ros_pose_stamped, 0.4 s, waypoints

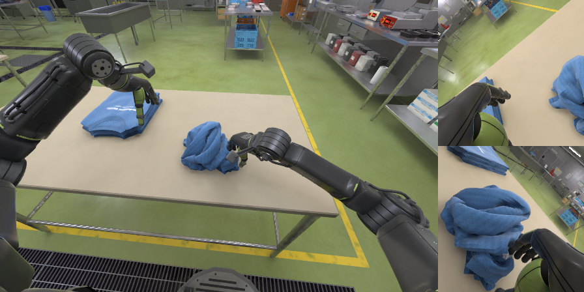R 506 -16 869, 12 7 -99, 86 50 14, 57, tips 15 11 125, 21 83 126, 4 83 125, -13 83 122, -27 85 109. L 536 283 1025, 0 0 -100, -100 0 0, 96, tips 15 12 123, 21 -106 124, 4 -106 125, -13 -107 122, -28 -104 102. Base. Head 6 46. Camera 103 9 1334, 69 7 -72, 10 -100 0
right_pose: {position: {x: 0.5064, y: -0.0164, z: 0.8689}, orientation: {x: 0.499, y: 0.864, z: 0.061, w: 0.036}}
right_gripper: {position: 0.0569}
right_thumb: {thumb_x: 0.0151, thumb_y: 0.0109, thumb_z: 0.1247}
right_index: {index_x: 0.0208, index_y: 0.0827, index_z: 0.1256}
right_middle: {middle_x: 0.0042, middle_y: 0.0829, middle_z: 0.1253}
right_ring: {ring_x: -0.0125, ring_y: 0.0833, ring_z: 0.1216}
right_little: {little_x: -0.0273, little_y: 0.0850, little_z: 0.1092}
left_pose: {position: {x: 0.5362, y: 0.2828, z: 1.0247}, orientation: {x: 0.708, y: -0.707, z: 0.000, w: 0.001}}
left_gripper: {position: 0.0960}
left_thumb: {thumb_x: 0.0150, thumb_y: 0.0120, thumb_z: 0.1231}
left_index: {index_x: 0.0211, index_y: -0.1056, index_z: 0.1242}
left_middle: {middle_x: 0.0040, middle_y: -0.1062, middle_z: 0.1253}
left_ring: {ring_x: -0.0126, ring_y: -0.1069, ring_z: 0.1215}
left_little: {little_x: -0.0282, little_y: -0.1044, little_z: 0.1022}
base: {forward: 0.0000, left: 0.0000, turn_left: 0.000}
head: {pan: 0.100, tilt: 0.798}

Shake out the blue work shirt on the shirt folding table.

right_pose: {position: {x: 0.5068, y: -0.0112, z: 0.8344}, orientation: {x: 0.499, y: 0.864, z: 0.061, w: 0.037}}
right_gripper: {position: 0.0574}
right_thumb: {thumb_x: 0.0153, thumb_y: 0.0105, thumb_z: 0.1247}
right_index: {index_x: 0.0208, index_y: 0.0829, index_z: 0.1256}
right_middle: {middle_x: 0.0042, middle_y: 0.0831, middle_z: 0.1253}
right_ring: {ring_x: -0.0125, ring_y: 0.0835, ring_z: 0.1216}
right_little: {little_x: -0.0273, little_y: 0.0852, little_z: 0.1092}
left_pose: {position: {x: 0.5363, y: 0.2829, z: 1.0246}, orientation: {x: 0.708, y: -0.707, z: 0.000, w: 0.001}}
head: {pan: 0.101, tilt: 0.800}
